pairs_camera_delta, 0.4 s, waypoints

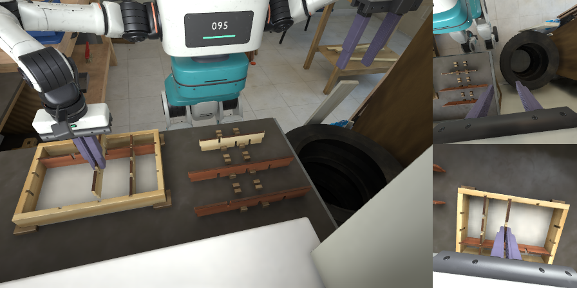R -293 47 582, -5 66 75, -97 14 -18, 5. L 338 -202 570, -5 66 75, 96 -16 21, 63. Base. Camera 576, 5 -66 -75

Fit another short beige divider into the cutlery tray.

R: position x=-1 y=+7 z=+8 rotation rx=-0.1 ry=+0.0 rz=+0.0 grip=-5 | L: position x=+0 y=+0 z=+0 | base forward=+0 left=+0 turn_left=+0.0
